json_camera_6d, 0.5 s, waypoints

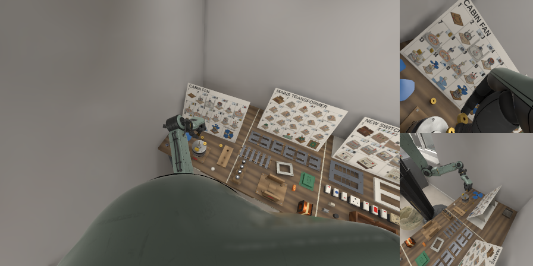R -10 7 959, 24 62 75, 45 -75 48, 7, tips 20 38 148, 22 73 150, 8 54 76, -13 52 67. Base. Head -17 57. Camera 1001, 0 -54 -84
{"arm": {"position": [-0.010, 0.007, 0.959], "rotation": [-0.858, -0.223, 0.462, 0.453, -0.754, 0.477], "gripper": 0.007, "thumb": [0.020, 0.038, 0.148], "index": [0.022, 0.073, 0.150], "middle": [0.008, 0.054, 0.076], "ring": [-0.013, 0.052, 0.067]}, "base": [0.000, 0.000, 0.000], "head": [-0.302, 1.001]}

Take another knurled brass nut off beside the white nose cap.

{"arm": {"position": [0.033, 0.116, 0.962], "rotation": [-0.639, -0.456, 0.620, 0.747, -0.560, 0.358], "gripper": 0.000, "thumb": [0.021, 0.050, 0.145], "index": [0.023, 0.061, 0.146], "middle": [0.008, 0.054, 0.076], "ring": [-0.013, 0.052, 0.067]}, "base": [0.000, 0.000, 0.000], "head": [-0.303, 1.000]}
